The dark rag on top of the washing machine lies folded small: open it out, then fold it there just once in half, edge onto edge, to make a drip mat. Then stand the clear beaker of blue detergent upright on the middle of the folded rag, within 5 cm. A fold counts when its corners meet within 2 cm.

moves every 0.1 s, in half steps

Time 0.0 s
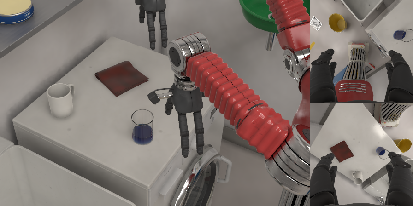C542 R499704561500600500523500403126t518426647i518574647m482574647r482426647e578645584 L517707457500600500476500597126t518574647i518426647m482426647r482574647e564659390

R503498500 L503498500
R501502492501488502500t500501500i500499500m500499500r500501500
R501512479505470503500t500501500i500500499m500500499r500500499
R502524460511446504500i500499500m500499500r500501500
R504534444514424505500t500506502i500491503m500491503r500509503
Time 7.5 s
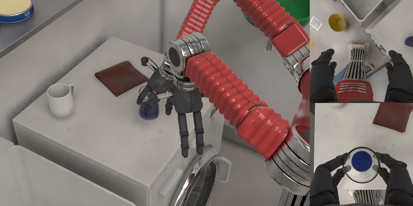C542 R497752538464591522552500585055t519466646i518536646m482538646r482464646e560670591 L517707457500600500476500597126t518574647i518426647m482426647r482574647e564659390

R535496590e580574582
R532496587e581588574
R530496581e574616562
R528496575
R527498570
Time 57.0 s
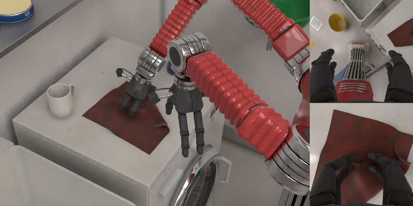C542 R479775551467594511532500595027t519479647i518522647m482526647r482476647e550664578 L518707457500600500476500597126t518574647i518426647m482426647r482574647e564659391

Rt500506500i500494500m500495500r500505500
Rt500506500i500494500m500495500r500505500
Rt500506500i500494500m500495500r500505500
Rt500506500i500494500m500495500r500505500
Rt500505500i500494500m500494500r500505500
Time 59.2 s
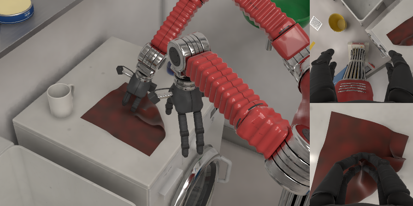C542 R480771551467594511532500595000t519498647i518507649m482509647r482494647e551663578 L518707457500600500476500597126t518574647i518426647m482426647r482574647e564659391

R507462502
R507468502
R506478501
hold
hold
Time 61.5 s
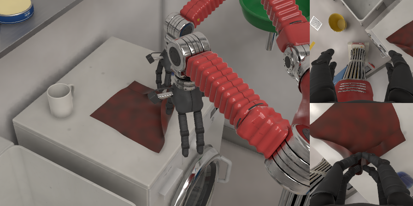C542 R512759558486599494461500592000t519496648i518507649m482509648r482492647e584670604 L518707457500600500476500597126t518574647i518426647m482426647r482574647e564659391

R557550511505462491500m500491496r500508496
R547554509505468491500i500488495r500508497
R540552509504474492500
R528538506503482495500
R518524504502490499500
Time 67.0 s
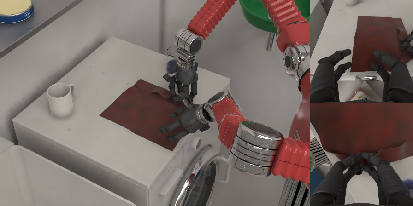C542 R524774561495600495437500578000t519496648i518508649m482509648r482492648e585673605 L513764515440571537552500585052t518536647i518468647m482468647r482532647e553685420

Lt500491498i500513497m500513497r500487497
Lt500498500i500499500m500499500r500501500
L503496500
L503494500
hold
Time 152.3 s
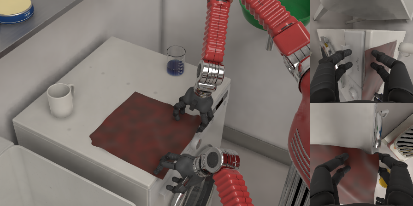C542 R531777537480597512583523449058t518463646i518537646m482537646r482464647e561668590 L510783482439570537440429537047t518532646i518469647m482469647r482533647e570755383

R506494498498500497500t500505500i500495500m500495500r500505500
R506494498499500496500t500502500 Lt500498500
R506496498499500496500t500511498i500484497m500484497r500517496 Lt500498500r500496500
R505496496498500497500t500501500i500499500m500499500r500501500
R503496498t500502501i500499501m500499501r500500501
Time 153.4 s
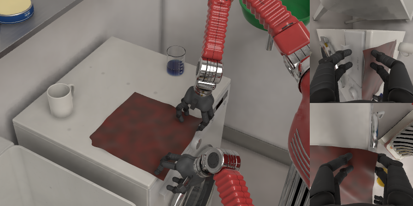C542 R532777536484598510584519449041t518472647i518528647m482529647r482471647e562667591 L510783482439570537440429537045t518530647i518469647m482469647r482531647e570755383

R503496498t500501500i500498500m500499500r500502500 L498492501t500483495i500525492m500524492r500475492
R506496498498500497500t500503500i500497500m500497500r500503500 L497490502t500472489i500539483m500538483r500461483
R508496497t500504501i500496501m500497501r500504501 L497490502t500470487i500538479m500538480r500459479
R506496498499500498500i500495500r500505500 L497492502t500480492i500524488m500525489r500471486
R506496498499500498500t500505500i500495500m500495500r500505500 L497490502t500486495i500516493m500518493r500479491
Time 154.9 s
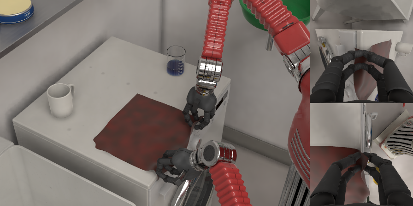C542 R536776534491599506585511448002t518492648i518510648m482511648r482491648e563667592 L507778483439571537440429537000t518507643i518497642m482496642r482505643e567752385

Rt500503499i500494499m500492499r500508499 Lm500532478
Rt500503498i500496498m500491499r500504499
Rt500511495i500485493m500487494r500512494
Rt500523488i500469483m500471483r500529483 Lt500506503i500493504m500494504r500505503
Rt500532480i500457469m500459469r500542469 Lt500502503i500497504m500497504r500501503
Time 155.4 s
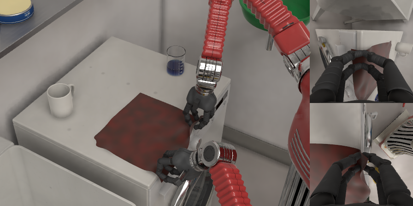C542 R536775534491599506585511448000t518494648i518508648m482509648r482492648e563667592 L507778483439571537440429537000t518507644i518497643m482495643r482506644e567752385

Rt500534477i500455465m500457466r500544466 Li500498504m500499504
Lt500498501i500500502m500502501r500497501
R501496502 L500492503t500496500i500502501m500505500r500496500
R500488503499500498500t500531479i500457467e507490499 L498482504t500495500i500503501m500506500r500495500
R500476503498500497500 L495468504t500494500r500494500
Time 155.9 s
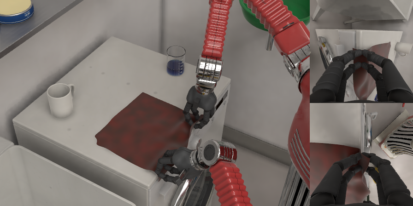C542 R536775534491599506585510448000t518496647i518506647m482508648r482493647e564666592 L507777483440571537440429537000t518508647i518495647m482494648r482507648e567751385

R498464504498500497500 L494452505t500493499i500505500m500506499r500493499
R497462502498500497500 L494450505i500505498m500507497r500494497
R497472502 L495464504t500484492i500523488m500525487r500476487
L498484501t500473483i500538474m500539473r500462474
Lt500498498i500501498m500501498r500498498
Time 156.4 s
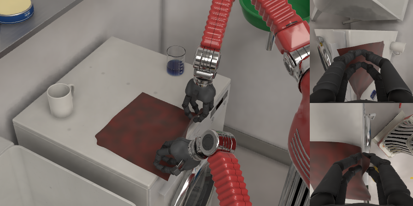C542 R535768534493600504585508448000t518496647i518506647m482508648r482493647e569664594 L506768484439571537440429537000t518505648i518495648m482495648r482505648e564747386

Lt500499499r500499499
Li500500499
Lt500486493i500519490m500520489r500481489
L500496500t500488494i500517491m500518491r500483491
Lt500494497i500509496m500509496r500491496
Lt500497499i500505498m500505498r500496498
Lt500497498m500505497
Lt500497498
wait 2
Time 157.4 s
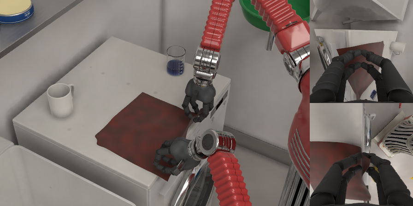C542 R535768534493600504585508448000t518496647i518506647m482508648r482493647e569664594 L506768484440571537440429537000t518507646i518494647m482493647r482506647e564747386

hold
hold
hold
Lt500497498
Li500505497
Lr500496497
Li500504498m500505498
Lr500496498
hold
hold
Lm500504498
Lt500497498
Li500504498
hold
Lr500496498
Lt500498499
hold
hold
hold
Li500503499
hold
hold
hold
Lm500503498
hold
hold
hold
hold
hold
hold
hold
hold
Lt500497499
Lr500497499
hold
hold
hold
Lr500497498
hold
hold
Lr500497499
hold
hold
hold
hold
hold
hold
hold
hold
hold
hold
hold
hold
Lt500498499r500496499
Lm500504499
hold
hold
Lm500504498
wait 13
Lr500497498
hold
hold
Lt500497499
hold
hold
L513498495
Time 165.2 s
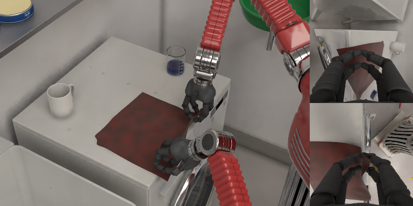C542 R535768534493600504585508448000t518496647i518506647m482508648r482493647e569664594 L506768484439571537440429537000t518507646i518494646m482494646r482507646e564747386

L526500487500502500500t500499499i500502499m500501499r500499499
L538502480t500505500i500495500m500495500r500505500
L547506476500502500500t500506500i500493501m500493501r500507501
L548516477501504502500t500509500i500490501m500490501r500509501
L542528479502506503500t500505501i500494501m500494501r500505501
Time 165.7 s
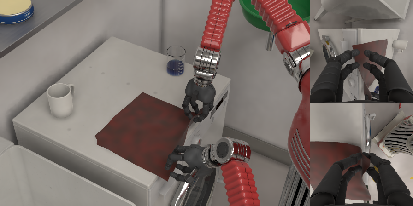C542 R535768534493600504585508448000t518496647i518506647m482508648r482493647e569664594 L516771479440570539441429538013t518515646i518486647m482486646r482514646e568750380

L529542485502506503500t500505501i500494500m500494501r500506501
L515546493502504503500t500503500m500496500r500504500
L502540503t500506500i500494500m500494500r500506500
L497530505t500508500i500492500m500492500r500508500
L498514504t500510500i500490500m500490500r500510500
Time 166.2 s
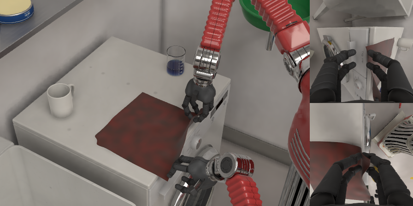C542 R535768534493600504585508448000t518496647i518506647m482508648r482493647e569664594 L518781478440568541443427538030t518523647i518478647m482477647r482523647e574756376

hold
L500498500
Lt500501500m500499500r500501500
Lt500499500
Lt500499500
L497496502
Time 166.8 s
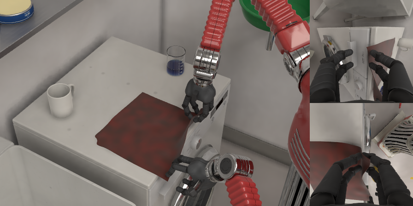C542 R535768534493600504585508448000t518496647i518506647m482508648r482493647e569664594 L518782478440568541443427538040t518528646i518472647m482472647r482528647e574756376

L491496507i500501500m500501500
L481496515r500499500
L473496521
L475496520
L480496516
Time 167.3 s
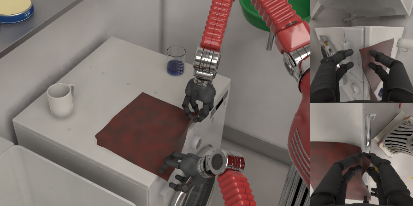C542 R535768534493600504585508448000t518496647i518506647m482508648r482493647e569664594 L512781482440569541443427538039t518528646i518472647m482472647r482527647e571755381

L489496509
hold
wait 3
Li500502500m500501500
Lt500496500i500505500m500504500r500496500
Lt500493500i500506500m500505500r500495500
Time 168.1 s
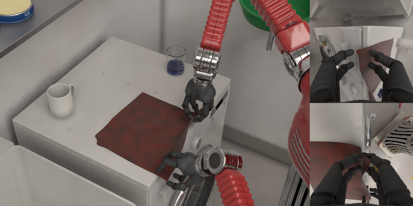C542 R535768534493600504585508448000t518496647i518506647m482508648r482493647e569664594 L511781483440568541443427538034t518526646i518475647m482475647r482525647e571755382

Lt500493500i500506500m500505500r500495500
Li500506500m500505500r500495500
Lt500496500m500505500r500495500
Lt500498499i500504498m500503499r500497499
Lt500489496i500517493m500516494r500484494
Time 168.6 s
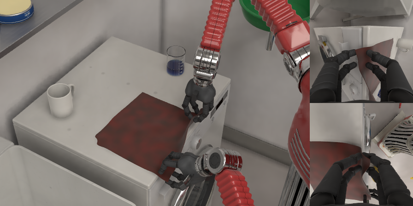C542 R535768534493600504585508448000t518496647i518506647m482508648r482493647e569664594 L511781483440568541443427538019t518518646i518483646m482482646r482518646e571755382

Lt500481492i500528487m500527488r500474488
Lt500475487i500535479m500535480r500465480
Lt500478488i500529481m500530481r500470481
Lm500530481r500469481
Lt500479489i500528482m500530481
Lt500479488i500529481m500531480r500469480
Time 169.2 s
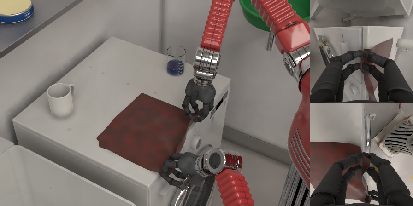C542 R535768534493600504585508448000t518496647i518506647m482508648r482493647e569664594 L511781483440568541443427538000t518507642i518497641m482493643r482507642e571755382

Lm500532479r500469480
Lt500478487i500530479r500468479
hold
L500496500
L498488501
L497478502m500533478e490486500
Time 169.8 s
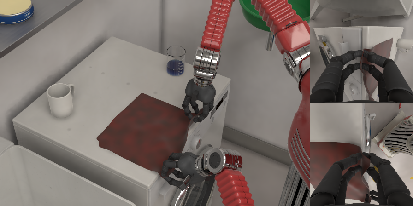C542 R535768534493600504585508448000t518496647i518506647m482508648r482493647e569664594 L511780483440568541443427538000t518507643i518497642m482493643r482507643e570755382

L495468504e486480501
L495462504t500477487
L494460505
L492462503
L495468504t500477486i500531478m500533477r500467478
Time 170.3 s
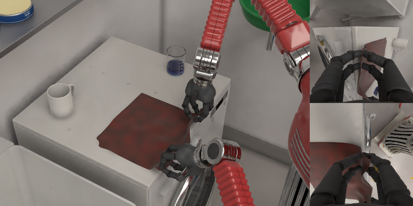C542 R535768534493600504585508448000t518496647i518506647m482508648r482493647e569664594 L509772484440568541443427538000t518507643i518496642m482493643r482507643e567750383

L498478501i500532478
L500488500
L500494500
hold
hold
L501496502
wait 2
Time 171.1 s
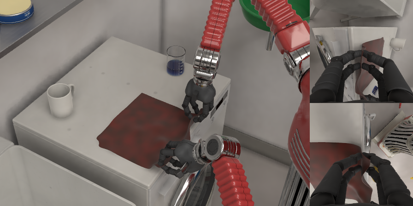C542 R535768534493600504585508448000t518496647i518506647m482508648r482493647e569664594 L509769484440568541443427538000t518507644i518497642m482493643r482507643e566749383

hold
R500480500 L502480499
R500460500 L502462499
R501438502 L503438500501502502500
R501424502 L503424500
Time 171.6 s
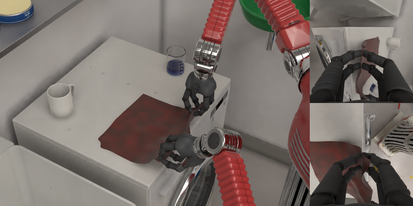C542 R535759535493600504585508448000t518496647i518506647m482508648r482493647e573662595 L509760484440568542444426538000t518507644i518497642m482493643r482507643e564746384

R500418503499500498500 L502414499501500502500
R498416501 L502414499
R498416501 L500416500
R497416502 L500414500500500503500
R498416504 L498412501
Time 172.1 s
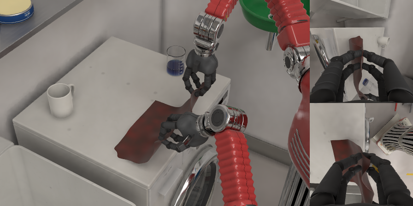C542 R534738535494600504585507448000t518496647i518506647m482508648r482493647e584657596 L509739484439567542445426538000t518507644i518497642m482493643r482507643e558735386

R497414505 L497412502
R497416505 L497416502
R495414504 L495414504
R497416502 L495414504
R497420502 L497418502
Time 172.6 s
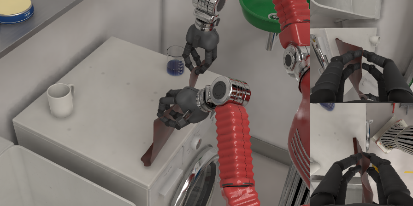C542 R533717536494600504585507448000t518496647i518506647m482508648r482493647e591652595 L507717485439567542445426538000t518507644i518497642m482493643r482507643e553721390

R497432502 L497430502
R500452503 L498450501
R500474503 L498472501
hold
hold
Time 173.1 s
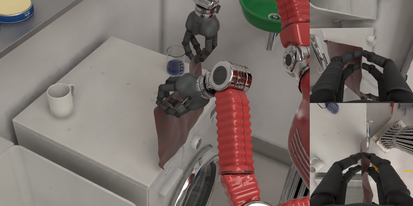C542 R533708537494600504585507448000t518496647i518506647m482508647r482493647e593649593 L507709485439567542445426538000t518507644i518497642m482493643r482507643e552714392

hold
hold
hold
hold
hold
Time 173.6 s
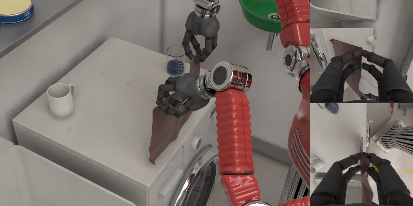C542 R533708537494600504585507448000t518496647i518506647m482508647r482493647e593649593 L507709485439567542445426538000t518507644i518497642m482493643r482507643e552714392

hold
hold
hold
hold
hold
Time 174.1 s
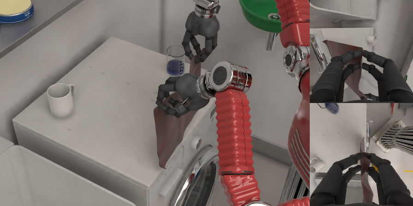C542 R533708537494600504585507448000t518496647i518506647m482508647r482493647e593649593 L507709485439567542445426538000t518507644i518497642m482493643r482507643e552714392

hold
hold
hold
hold
hold
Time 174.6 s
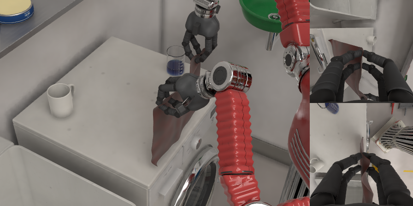C542 R533708537494600504585507448000t518496647i518506647m482508647r482493647e593649593 L507709485439567542445426538000t518507644i518497642m482493643r482507643e552714392

hold
hold
hold
hold
hold
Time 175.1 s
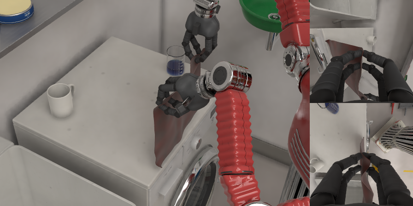C542 R533708537494600504585507448000t518496647i518506647m482508647r482493647e593649593 L507709485439567542445426538000t518507644i518497642m482493643r482507643e552714392

hold
hold
hold
hold
hold
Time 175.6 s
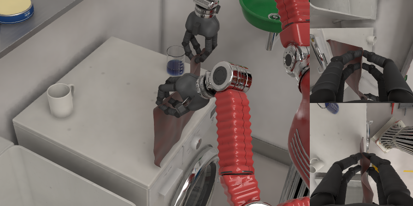C542 R533708537494600504585507448000t518496647i518506647m482508647r482493647e593649593 L507709485439567542445426538000t518507644i518497642m482493643r482507643e552714392

hold
hold
R503498498 L504498499
R511504494499500498500 L509506495
R518512491498500497500 L514514492
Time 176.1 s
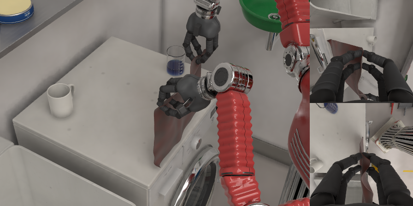C542 R534709536495600503585506448000t518496647i518506647m482508647r482493647e593649593 L508710484438567542445426538000t518507644i518497642m482493643r482507643e552714392

R512518493498500497500 L503520498
R502522499 L487522510501500502500
R478524514500500500500 L469524522502500503500
R460524526501500502500 L458522528504500505500
R452526533502500503500 L455526530504500505500
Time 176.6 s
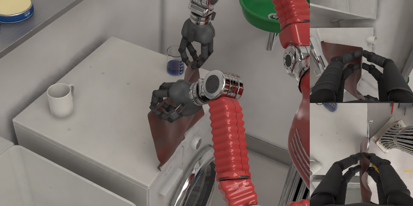C542 R529716538495600503585506448000t518496647i518506647m482508647r482493647e591651594 L501716488437565543447424537000t518507644i518497642m482493643r482507643e552718393

R453528531504500505500 L457528526504502505500
R457530529 L460532524505502506500
R458532528501500504500 L463534524505502506500
R457536529 L463538524505502506500
R457536529 L463538524505502506500
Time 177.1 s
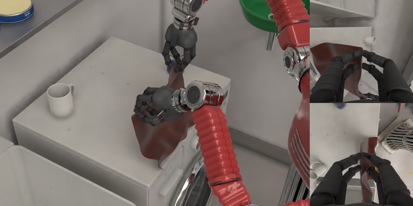C542 R517725546493600504585508448000t518496647i518506647m482508647r482493647e585655595 L490726495435560547451420535000t518507644i518497643m482493643r482507643e553724397

R457534529502500503500 L463538524505502506500
R455534527 L463538524505502506500
R458538528502500503500e474520503 L466538524505504509500
R461538525502500503500 L464538523505504509500
R463540524501500504500 L466540522506502508500
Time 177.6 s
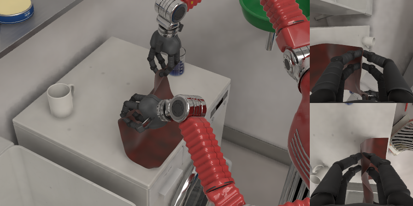C542 R506735553491599506585510448000t518496647i518506647m482508647r482493647e578659595 L480736501433554550457416533000t518507644i518497643m482493643r482507643e554730401

R461540525501500504500 L466542522506502508500
R463544527502500503500 L466542522506502508500
R463542524502500503500i500456466 L466538522506504508500
R471534518501500504500 L474532518505502506500
R480522513501500504500 L481522512504502505500
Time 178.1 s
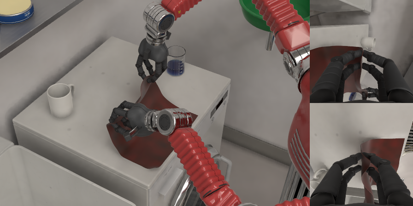C542 R496746558489599507585513448000t518496647i518506647m482508647r482493647e571663594 L472747506431548554462412530000t518507644i518497643m482493643r482507643e555736406

R491510507 L492510506
L498500501
hold
hold
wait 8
R512500496 L510500497498498497500
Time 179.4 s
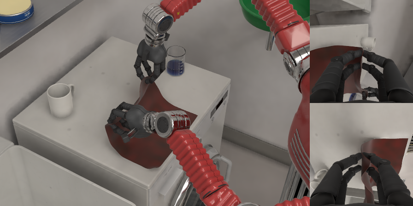C542 R496747559488599507585514448000t518496647i518507647m482508647r482493647e570664594 L471748506431547555463412529000t518507644i518497643m482493643r482507643e556737407

R525502490 L519502492494496492500
R542506482 L531504488489494486500
R551510475 L540508484486492483500
R553514474 L545512483485492481500
R553518474 L545516480485494481500m500534477
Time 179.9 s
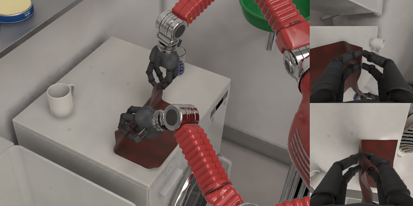C542 R507750553488599507585514449000t518496647i518507647m482508647r482493647e575664597 L480751502435561545450421535000t518507644i518497642m482493643r482507643e555736406

R554520475 L547518479485494481500
R551522475 L545522480487496480500
R550528476 L542526479487496480500
R544534478 L539530482486496478500
R541540481 L536534484486496478500
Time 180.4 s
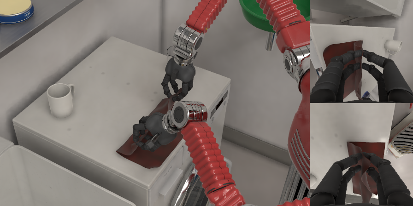C542 R519758548488599507585514448000t518496647i518507647m482508647r482493647e577664598 L491758497446577535435436541000t518507644i518497642m482493644r482507643e555735404

R539544482 L533538487487496480500
R535548486 L529542488487496480500
R527548486 L524544489488498481500
R520540490 L517536492490500485500
R515530493 L511526494493500488500
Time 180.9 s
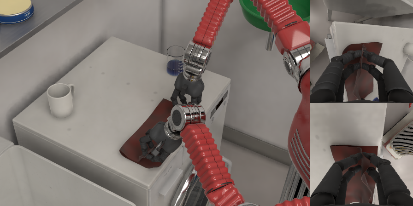C542 R526770544488599507585514449000t518496647i518507647m482508647r482493647e572668598 L497769494459587526426451546000t518507644i518497642m482493644r482507643e556737406

R509516498 L508512497
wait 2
R502496499
hold
L501498502
R503502500 L503500500499500498500
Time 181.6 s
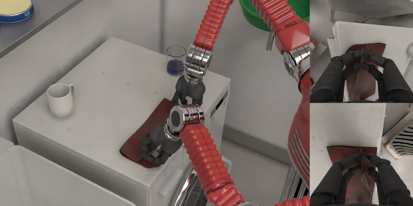C542 R527772544488599507585514448000t518496647i518507647m482508647r482493647e572669598 L498771494460588525425453546000t518507644i518497642m482493644r482507643e556737407

R504506499499500498500 L504504499
R506510498498500497500 L508506497498500497500
R505510496498500497500 L509508495498500497500
R505508496498500497500 L508506497498500497500
R504506499 L504506499
